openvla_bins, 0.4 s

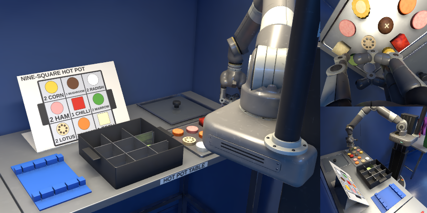R 308 2 1676, -5 92 39, -98 -13 16, 80, tips 0 -81 179, 30 -26 125, 0 22 191, -30 -25 120. Base. Camera 725, 3 -92 -38

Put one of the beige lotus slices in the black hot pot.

126 140 122 128 128 128 123 128 132 130 128 128 127 128 128 128 128 128 128 128 128 128
